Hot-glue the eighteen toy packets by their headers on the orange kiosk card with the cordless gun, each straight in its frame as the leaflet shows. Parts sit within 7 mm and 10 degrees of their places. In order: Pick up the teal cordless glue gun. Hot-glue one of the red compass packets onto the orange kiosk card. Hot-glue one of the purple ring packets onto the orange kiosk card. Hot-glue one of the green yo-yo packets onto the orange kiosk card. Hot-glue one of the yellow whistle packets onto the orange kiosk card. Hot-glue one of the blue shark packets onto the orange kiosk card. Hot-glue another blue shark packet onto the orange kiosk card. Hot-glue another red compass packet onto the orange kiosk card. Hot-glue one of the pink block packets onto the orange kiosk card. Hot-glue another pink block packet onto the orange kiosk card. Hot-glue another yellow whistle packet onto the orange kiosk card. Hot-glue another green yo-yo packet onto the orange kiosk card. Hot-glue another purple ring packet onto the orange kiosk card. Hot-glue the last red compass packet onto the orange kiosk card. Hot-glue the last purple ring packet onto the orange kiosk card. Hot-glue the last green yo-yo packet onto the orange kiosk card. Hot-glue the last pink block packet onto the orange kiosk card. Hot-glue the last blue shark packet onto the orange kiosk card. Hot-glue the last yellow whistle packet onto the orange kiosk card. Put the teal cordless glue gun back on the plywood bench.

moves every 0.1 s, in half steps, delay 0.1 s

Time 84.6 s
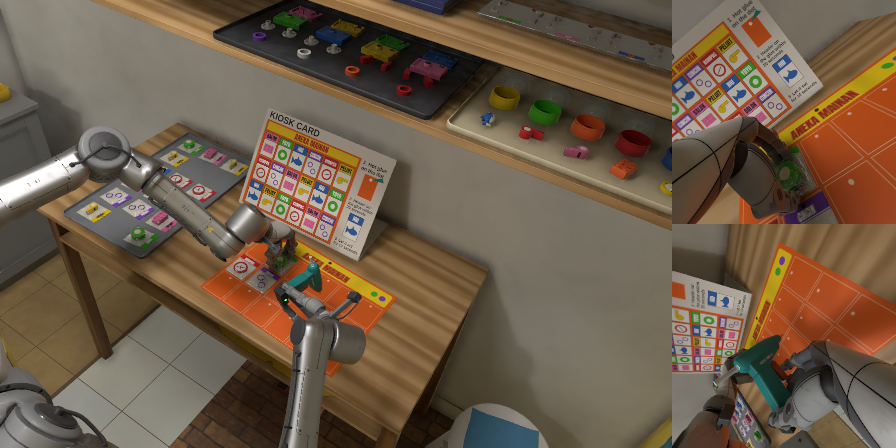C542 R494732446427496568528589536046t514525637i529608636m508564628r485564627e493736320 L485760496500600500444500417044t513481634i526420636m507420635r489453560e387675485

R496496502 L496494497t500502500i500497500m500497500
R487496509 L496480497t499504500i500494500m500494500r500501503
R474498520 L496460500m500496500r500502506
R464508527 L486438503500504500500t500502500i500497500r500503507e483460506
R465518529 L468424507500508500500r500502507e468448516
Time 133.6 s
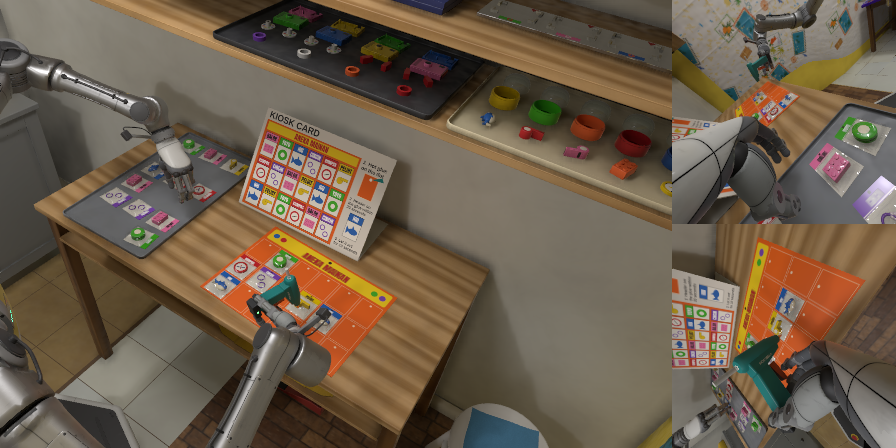C542 R479729434433498574530590530046t514524637i528609636m508564628r486564626e453727317 L409744543501600500431501572054t513485634i526414635m507415635r489456571e311664552

B510547473
B508537479
B505526485
B502513492
hold
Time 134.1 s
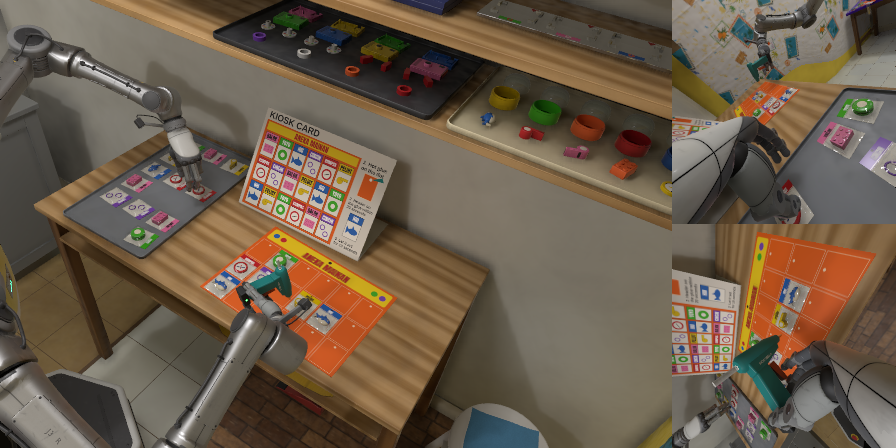C542 R474729441439498579533590528046t514524637i528609636m508564628r486564626e437727327 L412744555501600499436501577054t513485634i526414635m507415635r489456571e316664574

hold
hold
hold
hold
hold
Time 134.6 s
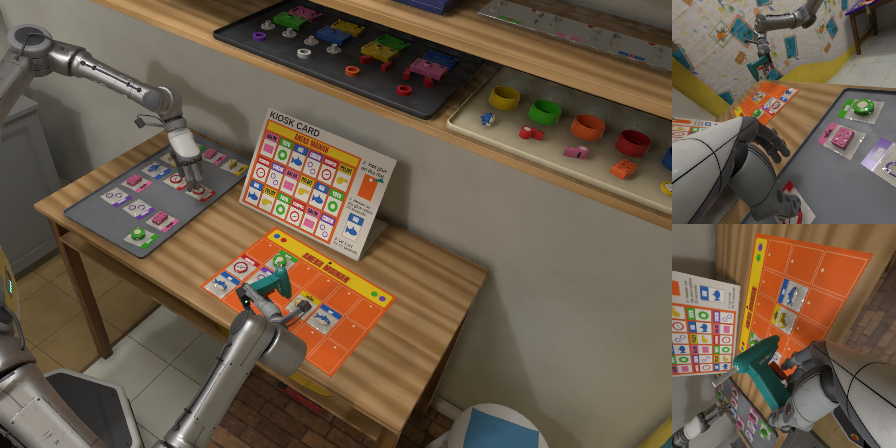C542 R474729440439497579533590528046t514524637i528609636m508564628r486564626e436727327 L412744554501600500437501577054t513485634i526414635m507415635r489456571e316664575

hold
R496518497 L484498486500508500500
R496540497 L466498472500518500500
R496550497 L453498461500526500500
R496544497 L447496457500534500500
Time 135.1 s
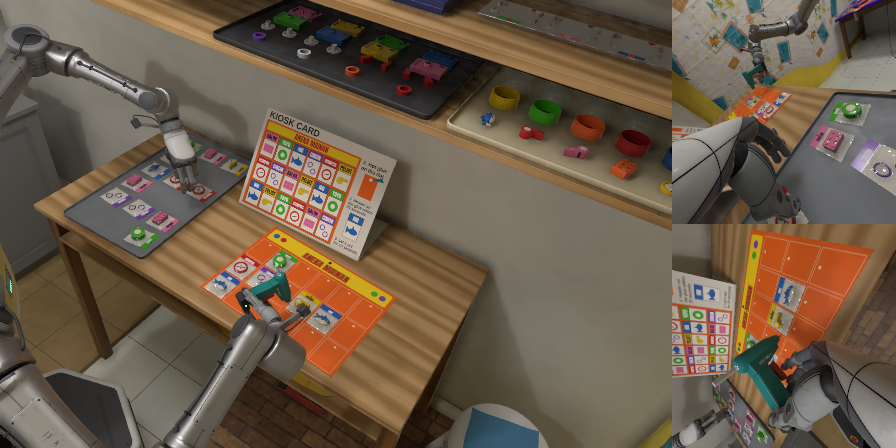C542 R473734440439497579533590528046t514524637i528609636m508564628r486564626e435729327 L408744551501600500443501582054t513485634i526414635m507415635r489456571e314664575

R496526500 L444496461498538501500e489502501
L446498469498540501500e496500500
L454498480498540501500
L462498490498540501500
L469496500498540501500
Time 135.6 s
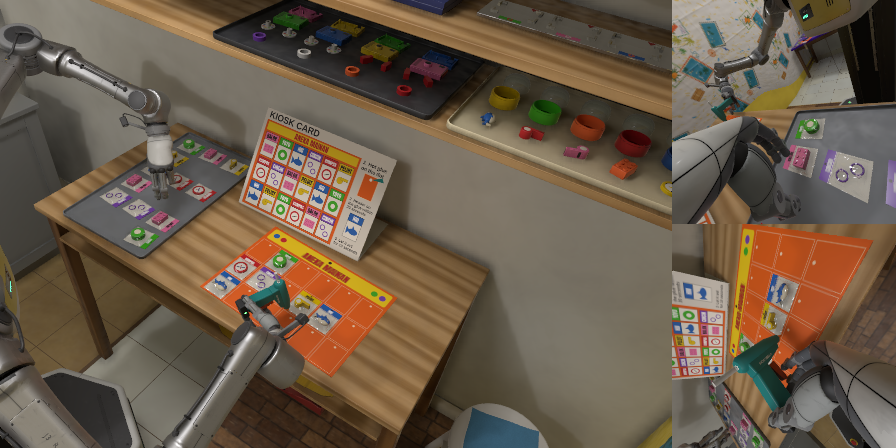C542 R473739440439497579533590528046t514524637i528609636m508564628r486564626e433732327 L395744543501600499473501596054t513485634i526414635m507415635r489456571e310664575

L474496511498540501500
L484498522499540503500
L490502530501540502500
R499498498 L499502538501540502500e545514500
L503502550501540502500e548512498
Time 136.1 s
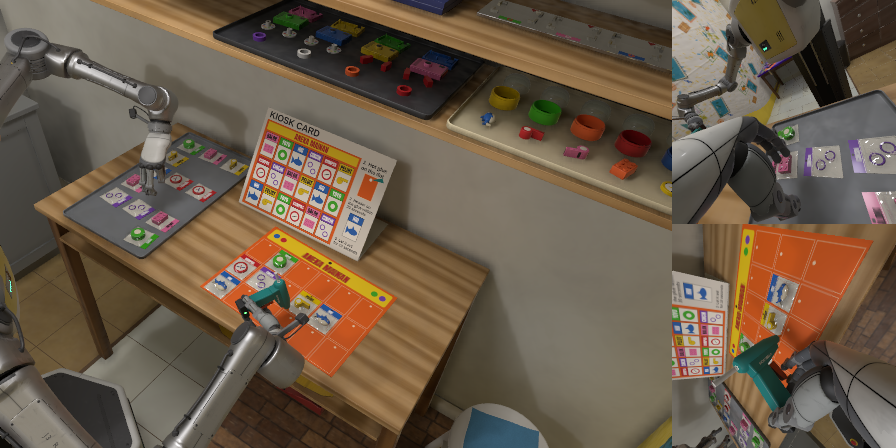C542 R473739440439497579533590528046t514524637i528609636m508564628r486564626e433732327 L391744548501600498508502600054t513485634i526414635m507415635r489456571e313666576

L512502563501542502500e561516496
L521504572501540502500e569524494
L529506580501540502500e578526490
L531508583501538502500e582526485
L528514573503530501500
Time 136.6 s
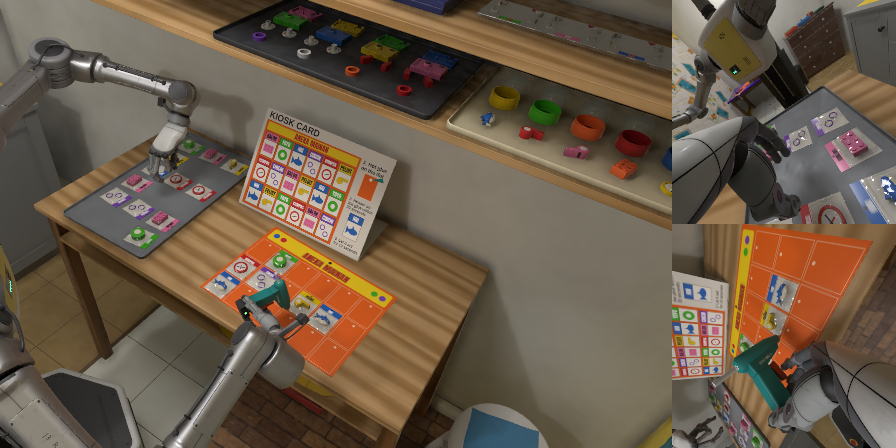C542 R473739440439498579533590528046t514524637i528609636m508564628r486564626e433732327 L396745565499600497543503590054t513485634i526414635m507415635r489456571e327671575

L522522556503522501500
L511518530
L504506512
hold
hold
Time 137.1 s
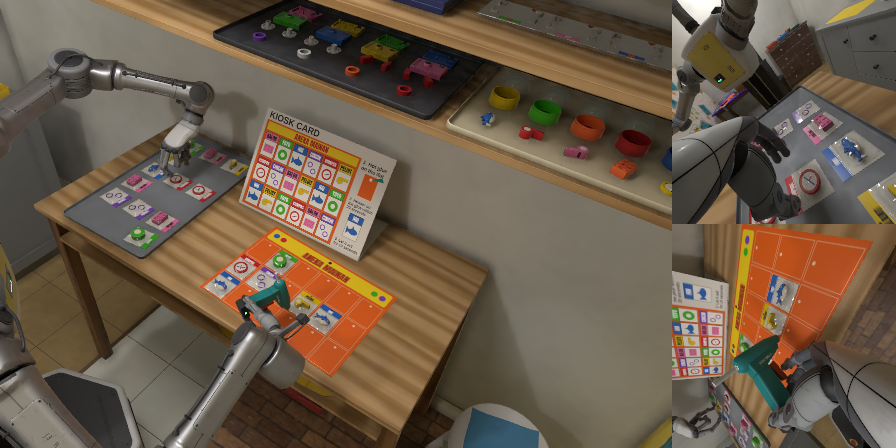C542 R473739440439497579533590528046t514524637i528609636m508564628r486564626e433732327 L400748575498600498554503584054t513485634i526414635m507415635r489456571e338676572

hold
hold
L499500498
L501500497
hold
hold
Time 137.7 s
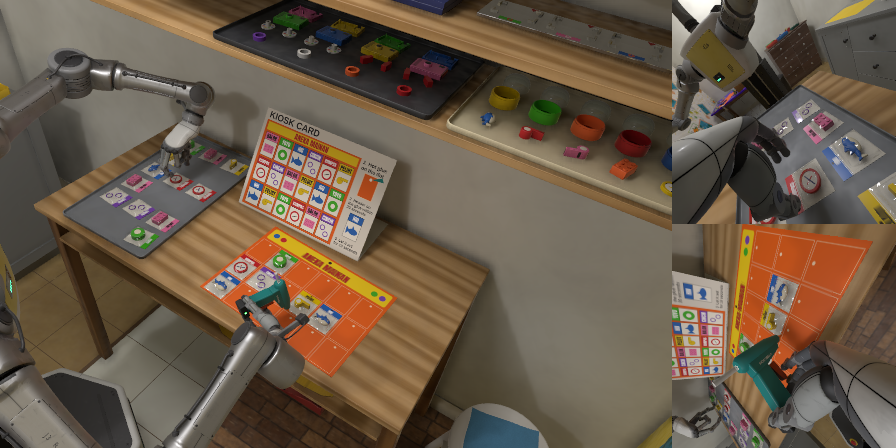C542 R473739440439497579533590528046t514524637i528609636m508564628r486564626e433732327 L400748574498600498554502584054t513485634i526414635m507415635r489456571e338676572

hold
R498504496 L489516505
R501512493 L480532510
R501514493 L479544511
R500512496 L483546506499502498500
R499506498 L490540503
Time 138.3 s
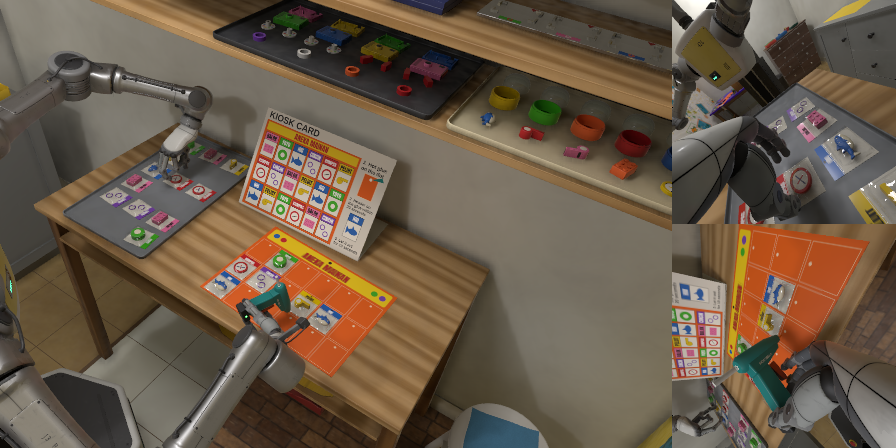C542 R474742439439497579533590528046t514524637i528609636m508564628r486564626e433732327 L398754576498600498554502584054t513485634i526414635m507415635r489456571e337679573

L495530498e510514497
L498514496
R497498499
Lt500499500
hold
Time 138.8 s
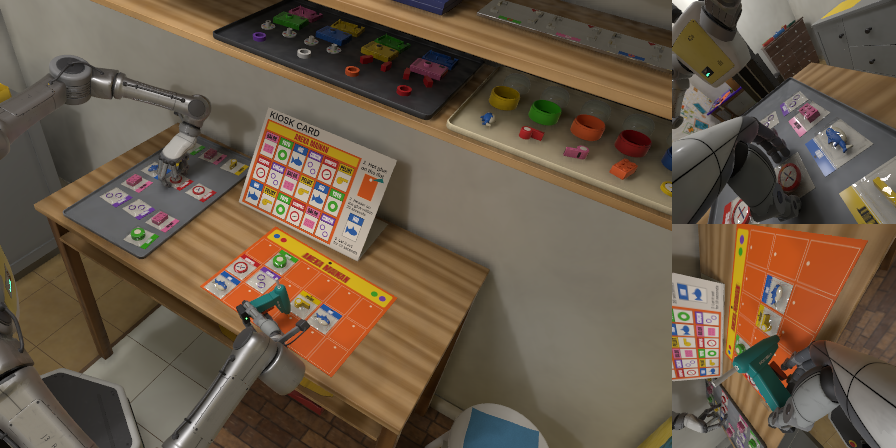C542 R474743438439497579533590528046t514524637i528609636m508564628r486564626e432733327 L397760576499600499554502584054t513485634i526414635m507415635r489456571e337681573

Rt504522495i497501499 L499504498
Rt506531492i498492502
Rt507537490i499480503 Lt500499500
Rt508541489i503479503
Ri502479501 Lt500498501
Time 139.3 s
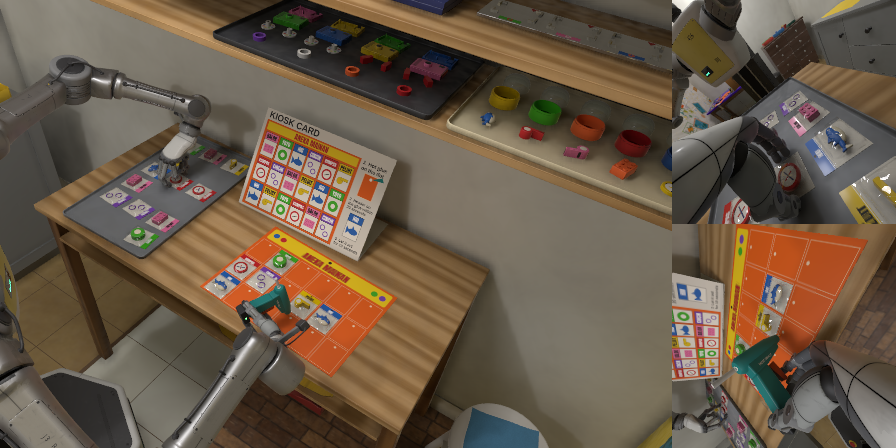C542 R474743438439497579533590528041t514523637i527596638m508562628r486563626e432733327 L397760577499600499554501584054t513485634i526414635m507415635r489456571e337681573

Ri500480499
Ri498480498
Rt508540490i498480497
Ri497481496
Lt500499500
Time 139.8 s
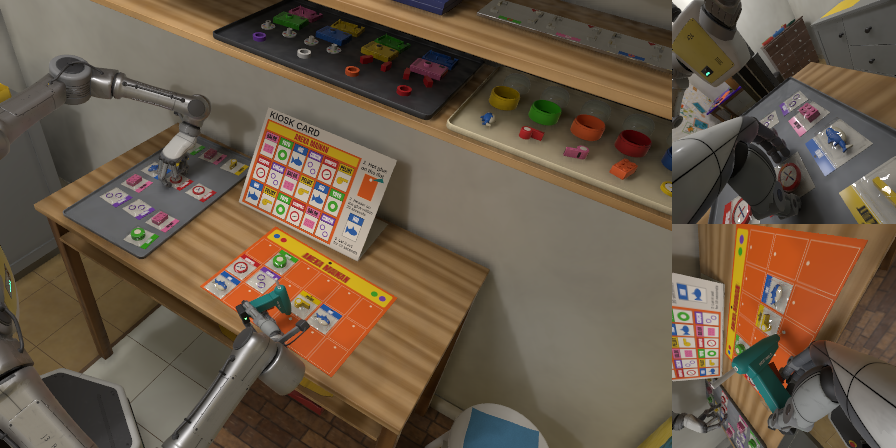C542 R474743438439497579533590528031t514522637i529575638m508562628r486563626e432733327 L397760577500600499554501584053t513484635i526414635m507415635r489456571e337681573

hold
Rt505528494i496486498 Lt500499499
Rt506534491
Rt508541489 Lt500497500i500502500m500502500
Rt508544488 L497506499t501495500i500505500m500505500
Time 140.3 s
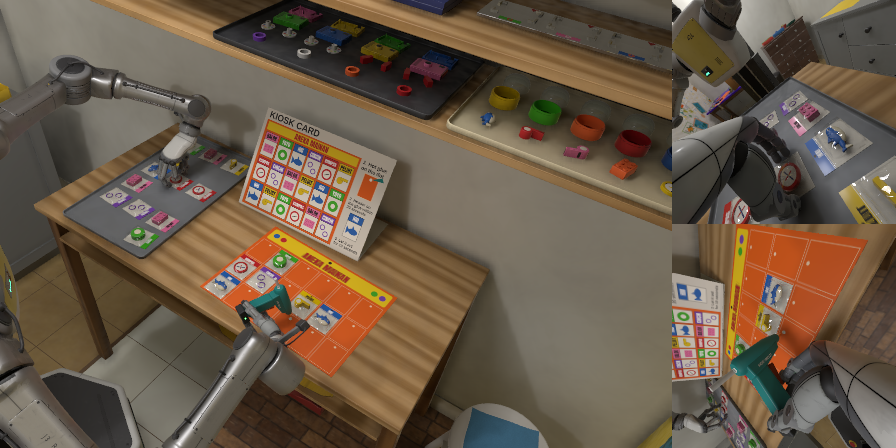C542 R474743438439497579533590528030t513520637i527572638m508561627r486562626e432733327 L397760577500600499554501584053t513484634i526414635m507415635r489456571e337681573

hold
Rt508544487 Li500505500m500505500
L497508499t501495500i500505500m500504500
L496506497t500499500i499501500m500501500
L496502497t500497500r500500499
L497492499t500495500i499501500m500501500r500500498
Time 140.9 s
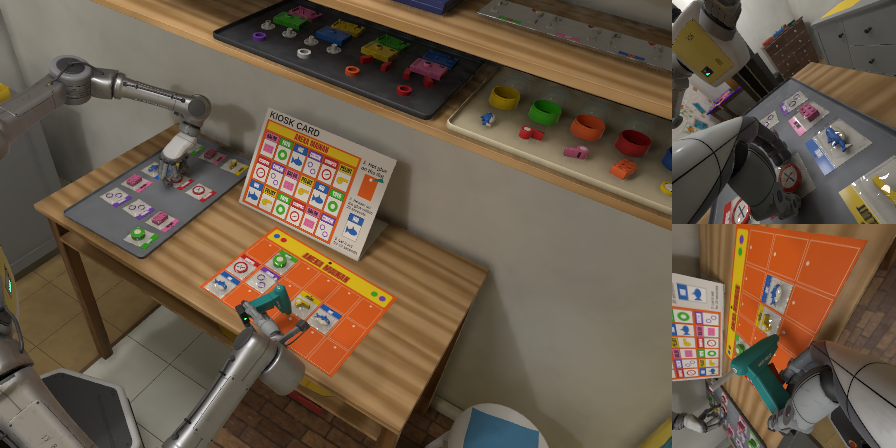C542 R474743438439497579533590528030t513521637i526572638m508561627r486562626e432733327 L397760577500600499554501584047t513484634i526420636m507420635r489456571e337681573

L497480499i500501500r500500497
L497456499
L497438499m500502499
L497432499m500503499
L497442499e500472496
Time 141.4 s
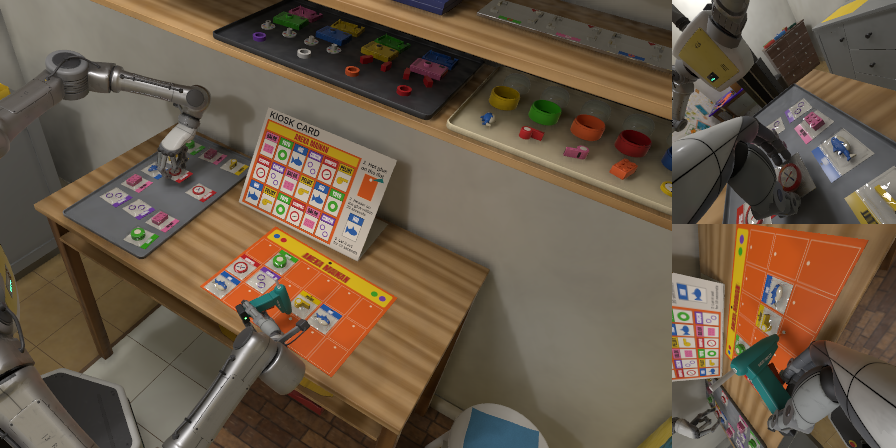C542 R474743438439497579533590528030t513521637i526572638m508561627r486562626e432733327 L397751577499600498555502584047t513482634i526420636m507419636r489456568e335678573

L497464499
hold
L497498499
hold
Rt505527495i500508500
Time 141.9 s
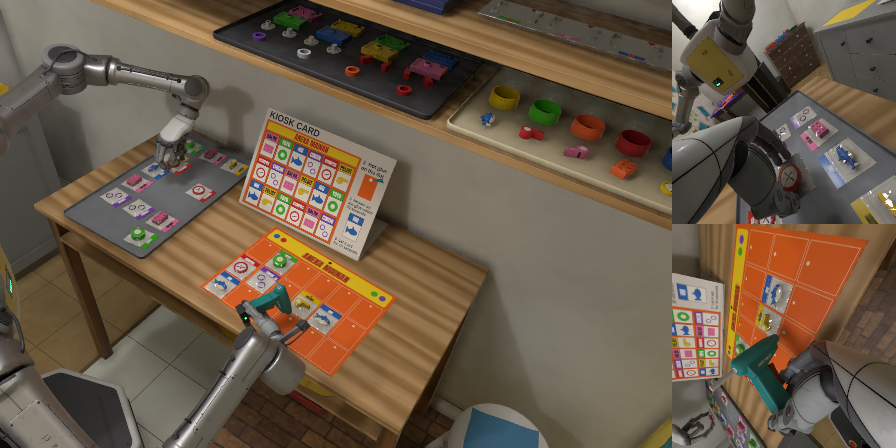C542 R474743438439497579533590528030t513521637i526572638m508561627r486562626e432733327 L397745577499600498555502584047t513483634i526420636m507419636r489456568e335674573

Rt507540490i501520501 L497498499
Rt508543488i500520501
Ri499521499
Rt508543487i499520496
Rt508544486i501516496
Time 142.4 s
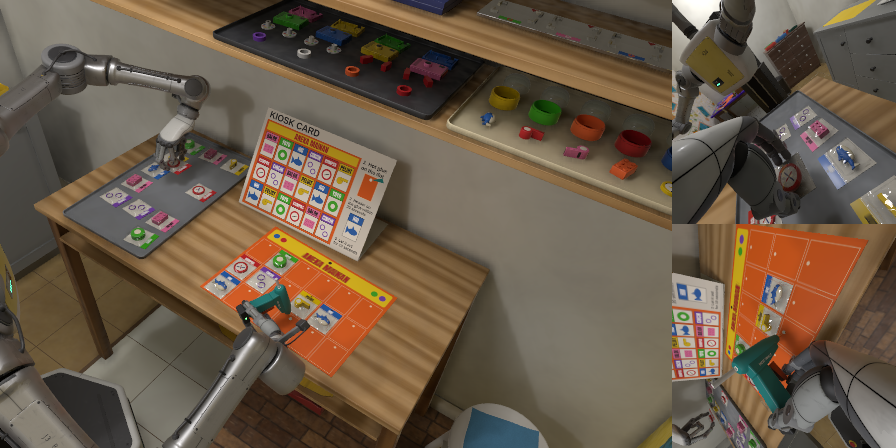C542 R474743438439497579533590528041t514523637i526598639m508562628r486563626e432733327 L396745577499600498555502584047t513483634i526420636m507419636r489456568e335674573

Ri501508498
Ri501504499
hold
hold
R497476499 L509494482500494500500t499497499r500499499
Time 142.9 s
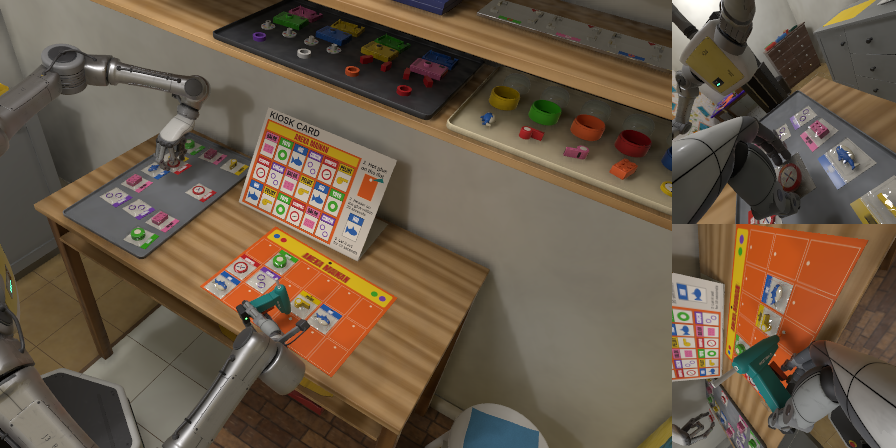C542 R474743438439497579533590528046t514523637i528608636m508563628r486563626e432733327 L396745577499600498555502584047t513483634i526420636m507419636r489456568e335674573

R498456496 L520492465500488500500t499497499
R518448482 L536492442500482500500t499497499
R538456465 L548496426500476500500t499496500e527496491
R560472450 L561498413500472500500t499496500e534496487
R570488443 L569498407499470498500t499496500e540500486
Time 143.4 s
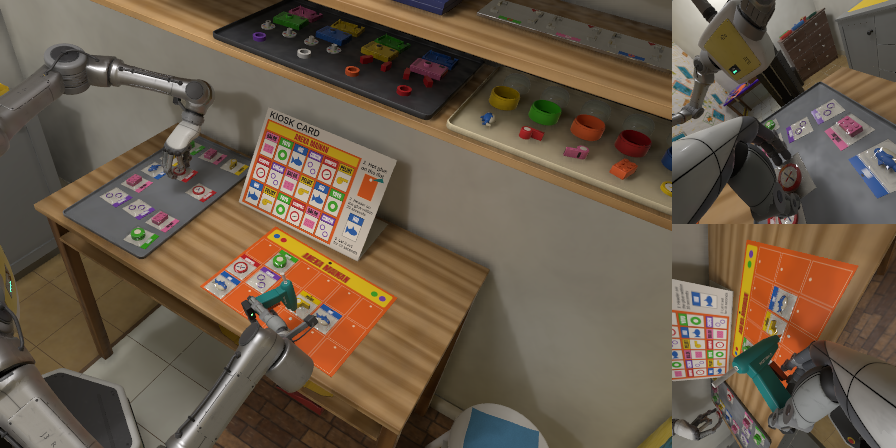C542 R479733434439498580533590528046t514523637i528608636m508563628r486563626e434728326 L405744564499600498542502591047t513483634i526420636m507419635r489455567e337673572

R572494439 L569498402499470498500t499496500e539500485
R570492440 L566498404499470498500t499496500e541498484
R566492444 L561500404499470498500t499496500e538498483
R562496449 L562500406499468498500t499496499e540500482
R553498458 L564502405499468498500t499496499e543498478
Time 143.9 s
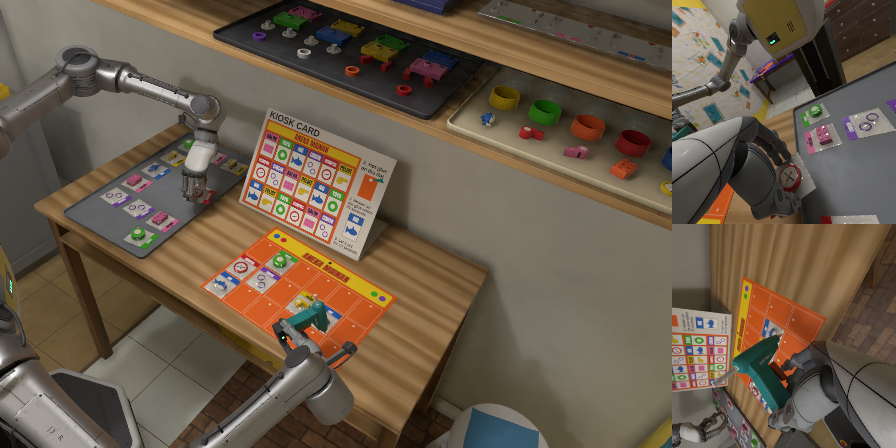C542 R497732418439497579532590528046t514523637i528608636m508563628r486563626e439723329 L422744540499600499516502599047t513483634i526420636m507419635r489455567e346671568

R540498469 L565498407498468496500t499496499e546498477
R521498483 L566498404498470496500t499497500e551498472
R504496496 L568496403498470496500t499497500e555496468
L568496403499468498500t499497500e557492462
L566500404499468498500t499496500e557490458
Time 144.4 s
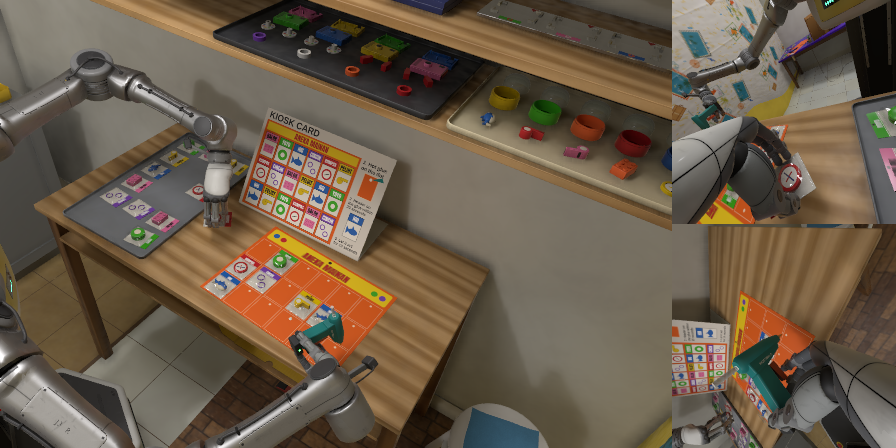C542 R505733413439497579532590528046t514523637i528608636m508563628r486563626e443720333 L440744515499600498489502599047t513483634i526420636m507420635r489455567e358669562

L564498405500470496500t499496500e558488455
L562498406500470496500t499496499e555480450
L562496406501468497500t499496499e560476441
L564496405499468498500t499496499e562476433
L565496407498470496500t499496500e561476426
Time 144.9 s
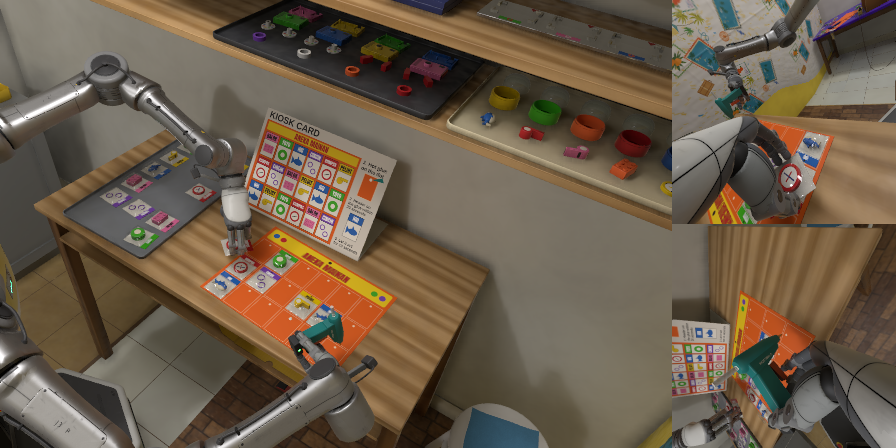C542 R505733413439497579533590528046t514523637i528608636m508563628r486563626e443720333 L457744491499600499462501593047t513483634i526420636m507420635r489455567e372664549

L564498409500470496500t499497500e561474417
L564496409501468497500t499497500e560472407
L563494408501468497500t499496500e559468394
L566494409501468497500t499496500e554472385
L568496408500470496500t499496499e551480375
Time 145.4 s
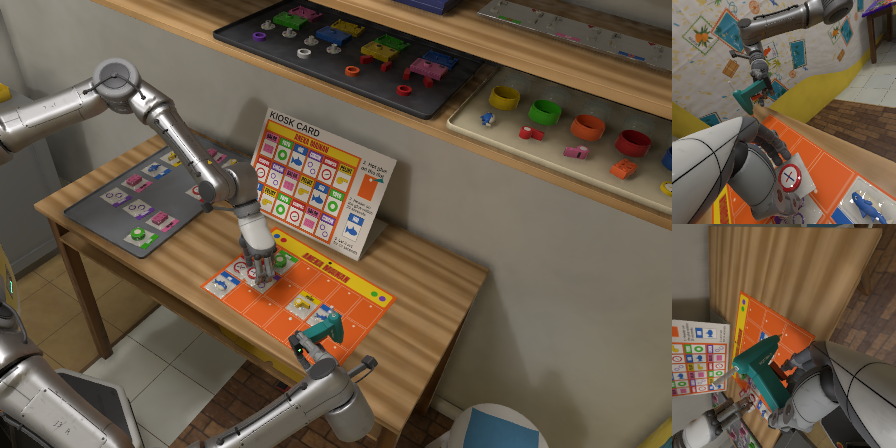C542 R505733413439497579533590528046t514523637i528608636m508563628r486563626e443720333 L473744467500600498439501579047t513483634i526420636m507420635r489455567e387656527

L566500409500470496500t499496499
L563508412501470497500t499496499
L552528422501472497500t499497500
L540548437503478496500t499497500
L520558463503488496500t499496500
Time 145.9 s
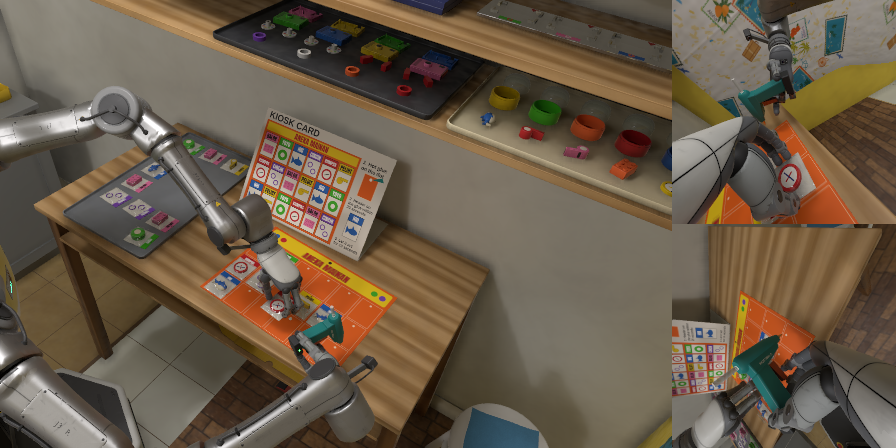C542 R505733413439497579533590528046t514523637i528608636m508563628r486563626e443720333 L489748445500600498421501561047t513483634i526420636m507420635r489455567e398655497

L504552487t499496500
L498532501t499496500
Lt499496499
Lt499496499
L496498500499500498500t499496499
